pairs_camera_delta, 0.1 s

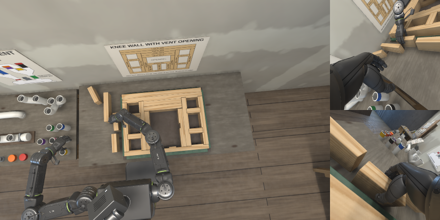R -387 95 1409, 1 21 98, -99 15 -2, 48, tips 12 9 104, 18 70 106, 3 70 105, -10 70 103, -23 72 92. L -653 229 1192, 1 20 98, -39 90 -18, 48, tips 13 -9 104, 18 -70 105, 3 -69 105, -10 -70 102, -23 -72 92. Base. Camera 1460, 0 -20 -98

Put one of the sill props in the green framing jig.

R: position x=+0 y=+0 z=+0 grip=-7 thumb thumb_x=+1 thumb_y=+5 thumb_z=+0 index index_x=+0 index_y=-4 index_z=+0 middle middle_x=+0 middle_y=-5 middle_z=+0 ring ring_x=+0 ring_y=-5 ring_z=+0 little little_x=+0 little_y=-5 little_z=+0 | L: position x=+0 y=+0 z=+0 grip=+1 thumb thumb_x=+0 thumb_y=+0 thumb_z=+0 index index_x=+0 index_y=+0 index_z=+0 middle middle_x=+0 middle_y=-1 middle_z=+0 ring ring_x=+0 ring_y=-1 ring_z=+0
